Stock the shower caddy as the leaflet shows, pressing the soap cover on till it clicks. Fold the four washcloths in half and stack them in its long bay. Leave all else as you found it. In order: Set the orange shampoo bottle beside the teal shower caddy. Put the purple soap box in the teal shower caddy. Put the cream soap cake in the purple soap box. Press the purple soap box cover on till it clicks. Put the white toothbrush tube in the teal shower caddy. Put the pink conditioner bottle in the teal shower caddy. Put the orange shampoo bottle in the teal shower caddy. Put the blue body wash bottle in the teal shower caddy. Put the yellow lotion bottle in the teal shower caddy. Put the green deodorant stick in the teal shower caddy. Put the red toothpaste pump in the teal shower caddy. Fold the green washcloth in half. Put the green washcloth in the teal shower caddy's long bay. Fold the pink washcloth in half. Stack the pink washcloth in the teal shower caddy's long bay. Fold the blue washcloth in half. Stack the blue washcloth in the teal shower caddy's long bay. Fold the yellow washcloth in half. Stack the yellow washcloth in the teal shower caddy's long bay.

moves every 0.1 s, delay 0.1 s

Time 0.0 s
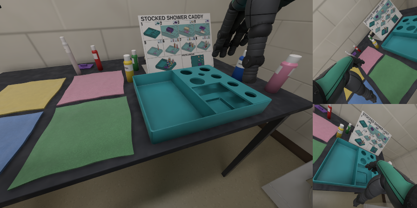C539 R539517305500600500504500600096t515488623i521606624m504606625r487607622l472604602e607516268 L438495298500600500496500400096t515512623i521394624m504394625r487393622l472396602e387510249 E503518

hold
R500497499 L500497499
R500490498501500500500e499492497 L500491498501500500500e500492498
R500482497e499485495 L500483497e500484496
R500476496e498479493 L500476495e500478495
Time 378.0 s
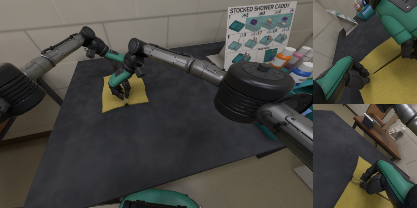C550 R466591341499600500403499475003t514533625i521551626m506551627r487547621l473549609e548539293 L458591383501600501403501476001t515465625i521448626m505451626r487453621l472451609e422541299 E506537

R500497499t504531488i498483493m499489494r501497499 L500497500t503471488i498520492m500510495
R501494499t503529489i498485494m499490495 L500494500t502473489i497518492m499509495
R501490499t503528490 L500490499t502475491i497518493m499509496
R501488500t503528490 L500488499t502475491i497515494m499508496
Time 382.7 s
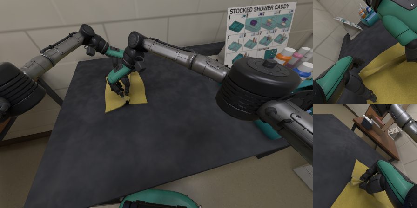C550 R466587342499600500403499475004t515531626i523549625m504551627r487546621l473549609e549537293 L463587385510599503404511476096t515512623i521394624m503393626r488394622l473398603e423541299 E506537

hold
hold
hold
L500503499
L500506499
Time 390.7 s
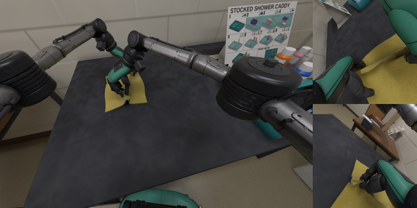C550 R466586341499600500403499475004t515531626i523549625m504551627r487546621l473549609e549537293 L461590384481598495405480476080t515499625i521406626m504403625r488402622l473404607e431536302 E506537

L500501499i500498500
hold
Lm500501500
Li500498499
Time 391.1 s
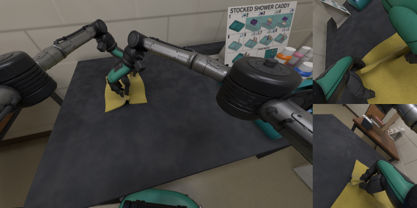C550 R466586342499600500403499475004t515531626i523549625m504551627r487546621l473549609e549537293 L461590384480598495405480476084t515503624i521404626m504403625r488402622l472404607e431536302 E506537

L501501500
L503502499i501497499
L505502498
L507501498
L509501498
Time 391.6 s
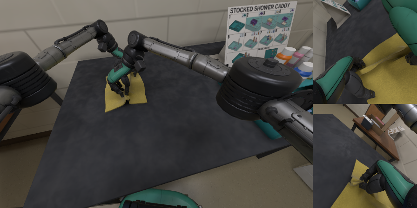C550 R466586342499600500403499475004t515531626i523549625m504551627r487546621l473549609e549537293 L462590383480598495405480476083t515503624i521404625m504405625r488402622l472404606e431537302 E506537

L510501498i501497500m500497500
L510501498
L510501498m500496500
L509501498m500495500
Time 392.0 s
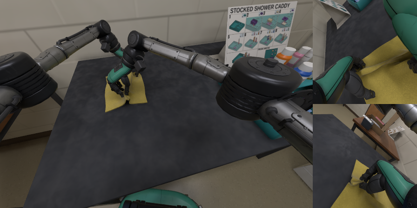C550 R466586342499600500403499475004t515531626i523549625m504551627r487546621l473549609e549537293 L465590383480598495405480476083t515503624i521405626m504406625r488402622l472404606e431537302 E506537

L508501498i501496499
L506501499i501495499m500495500
hold
Lm500495500
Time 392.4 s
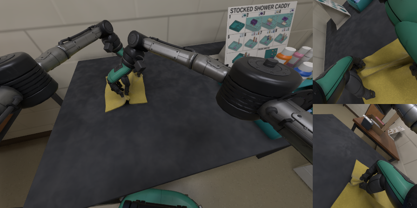C550 R466586342499600500403499475004t515531626i523549625m504551627r487546621l473549609e549537293 L467590383480598495405479476083t515503624i521405626m504405625r488402622l472404606e432537302 E506537

Li501495499m500494500
L503501499
L505501499
L507501499
L510501499
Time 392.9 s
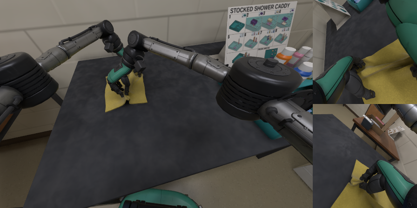C550 R466586342499600500403499475004t515531626i523549625m504551627r487546621l473549609e549537293 L468590382480598495405480476085t515503624i521403625m504404625r488402622l472404606e432537302 E506537

L511501499
L512501498e505496502
L512501498m500494501
L511501499
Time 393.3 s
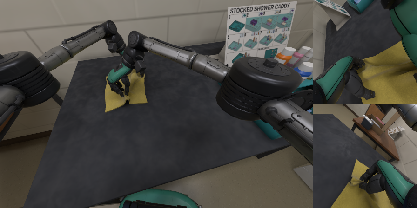C550 R466586342499600500403499475004t515531626i523549625m504551627r487546621l473549609e549537293 L472590382480598495405479476085t515503624i521402625m504403625r488402622l472404606e433536303 E506537

L510501499
L509501499i501498500
L509501499m501493499
hold
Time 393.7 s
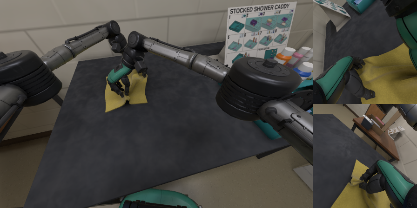C550 R466586342499600500403499475004t515532626i523549625m504551627r487546621l473549609e549537293 L475590382480598495405480475085t515503624i522402625m504405626r488402622l472404606e434536303 E506537

Li500499500m501492499
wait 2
Li500499499
hold
L502500499
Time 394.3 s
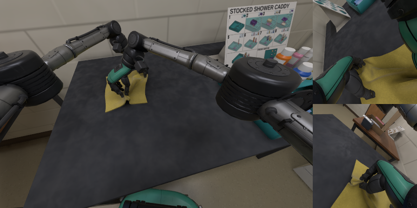C550 R466586342499600500403499475004t515532626i523549625m504551627r487546621l473549609e549537293 L475590382480598495405480476086t515503624i521403625m504402625r488402622l472403606e435536303 E506537

L501495499500500499500m500495499
L500490500500500497500i500500501
L499487501501500497500m500499500
L498487500501500497500i500502500m500504500
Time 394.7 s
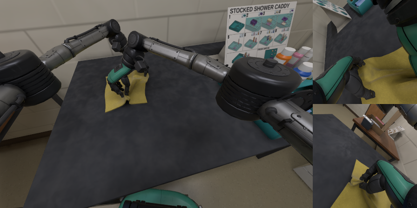C550 R466586342499600500403499475004t515532626i523549625m504551627r487546621l473549609e549537293 L475588382483598496405482475088t515503624i521401625m504397625r488402622l472403606e433535303 E506537

L498492500m500505501
L499497500
Lm500502500
hold
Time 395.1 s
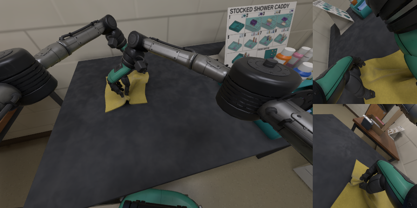C550 R466586342499600500403499475004t515532626i523549625m504551627r487546621l473549609e549537293 L475585382485599496404484475085t515503624i521404625m504402625r488402622l472403606e432535302 E506537

L499499500500500499500t500495500i500506500m500503500r500504500l500504502
L494497500501500497500t500489500i500512500m500509500r500509500l500509503
L489495501501500495500t500487500i500514500m500512500r500512500l500511503
L487496502502500493500t500487500i500514500m500512500r500512500l500512501
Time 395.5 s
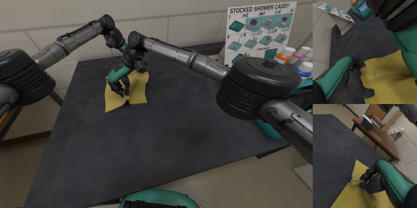C550 R466586342499600500403499475004t515532626i523549625m504551627r487546621l473549609e549537293 L473584382489599497404488475067t515494624i521414625m504410625r488410622l473414610e430535302 E506537

L488498502502500492500t500495500i500506500m500512500r500512500
L488501501501500493500t500496500i500505500m500505500r500505500
L490502501501500495500t500497500m500505500r500504500
L491503501501500496500t500496500
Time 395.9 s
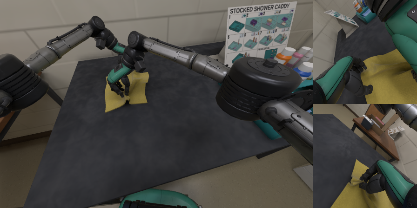C550 R466586342499600500403499475004t515532626i523549625m504551627r487546621l473549609e549537293 L468584383498600500403498475051t515487624i521422625m504420625r488420622l473420609e425538300 E506537

L494503500501500497500i500502500
Lt499500500i500500501
Lt499500500i500499500
Li500499500
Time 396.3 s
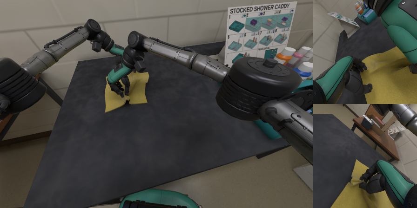C550 R466586342499600500403499475004t515532626i523549625m504551627r487546621l473549609e549537293 L467585383501600500403501475047t515485624i521422625m504422625r488421622l473420609e424539300 E506537

Lt500499500
L500501500
L500506500
L500510500
L500511500
L500511499
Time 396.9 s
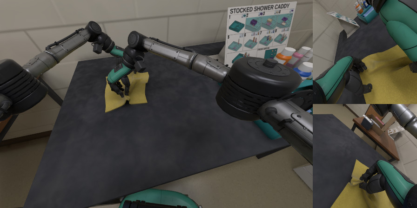C550 R466586342499600500403499475004t515532626i523549625m504551627r487546621l473549609e549537293 L467588384501600500403501475047t515484624i521422625m504422625r488421622l473420609e424540300 E506537

L500509499
L500507500
L501506500
L501504500
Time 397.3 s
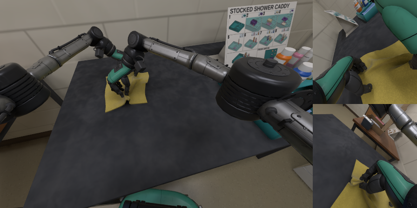C550 R466586342499600500403499475004t515532626i523549625m504551627r487546621l473549609e549537293 L467592384501600500403501475047t515484624i521422625m504422625r488421622l473420609e425542299 E506537

hold
L500500500
Lm499500500
hold
Lt500496500i500503500m500504500r499504500l500504500
Lt500495500i500505500m500505500r499505500l500505500
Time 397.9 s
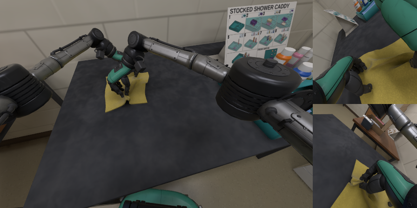C550 R466586342499600500403499475004t515532626i523549625m504551627r487546621l473549609e549537293 L467593384501600500403501475047t515484624i521423625m504422625r488421622l473420609e425542300 E506537

Lr500505500
Lt500496500i500505500m500505500r500505500l500505500
Lt500496500i500505500m500505500r500505500l500505500
Lt500496500m500505500r500505500l500505500
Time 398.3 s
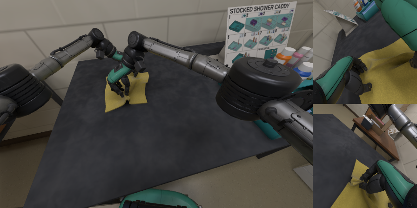C550 R466586342499600500403499475004t515532626i523549625m504551627r487546621l473549609e549537293 L467593384501600501403501475038t515481624i521427625m504428625r487428622l473426609e425542300 E506537

Lt500495500i500505500m500505500r500505500l500505500
Lt500495500i500505500m500505500r500505500l500505500
Lt500495500i500505500m500505500r500505500l500505500
Lt500494500i500505500m500506500r500505500l500505500
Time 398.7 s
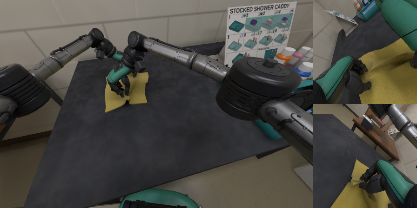C550 R466586342499600500403499475004t515532626i523549625m504551627r487546621l473549609e549537293 L467593384501600501403501475029t515477625i521433626m504433626r487434622l472433609e425542300 E506537

Lt500494500i500506500m500506500r500505500l500505500
Lt500494500i500506500m500506500r500505500l500505500
Lt500494500i500506500m500506500r500505500l500505500
Lt500493499i500507499m500506499r500505500l500505500
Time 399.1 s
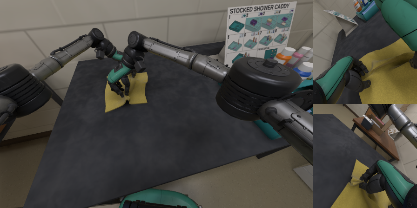C550 R466586342499600500403499475004t515532626i523549625m504551627r487546621l473549609e549537293 L467592384501600501403501475018t515471625i521438626m504439626r487440622l472439609e425542300 E506537

Lt500493499i500508499m500507499r500505500l500505500
Lt500493499i500508499m500506499r500506500l500505500
Lt500494500m500506500r500506500l500505500
Lt500493500i499508499m500505500r500506500l500506500
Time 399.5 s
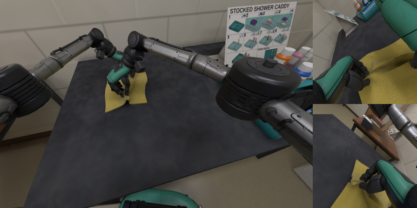C550 R466586342499600500403499475004t515532626i523549625m504551627r487546621l473549609e549537293 L467592384501600501403501475008t515467625i522443626m504446626r487447622l472445609e425542300 E506537

Lt500497500i499508499m500506500r500506500l500506500
Lt500497499i499508499m500507499
Lt501485496i499508497m501505497
Lt503473491i499514495m501508496
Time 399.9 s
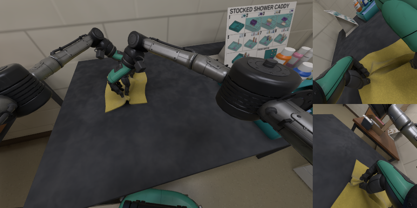C550 R466586342499600500403499475004t515532626i523549625m504551627r487546621l473549609e549537293 L467592384501600501403501475005t515468626i521447626m503449627r487453622l472451609e425542300 E506537

Lt504463484i498518492m501509494
Lt504463483i498519491m501510494
Li497520491
hold
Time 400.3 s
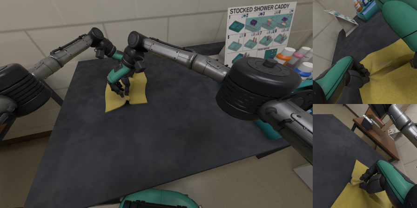C550 R466586342499600500403499475004t515532626i523549625m504551627r487546621l473549609e549537293 L467592384501600501403501475000t515461625i523447626m504449626r487453622l472452609e425542300 E506537

hold
Lm500511495
hold
L500500500
L500496500
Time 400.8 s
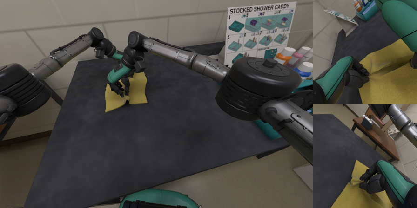C550 R466586342499600500403499475004t515532626i523549625m504551627r487546621l473549609e549537293 L467592384501600501403501475000t514461624i520446627m504450626r487453622l472452609e425542300 E506537

L500496500
L500497500t505467484
hold
Lm501511494
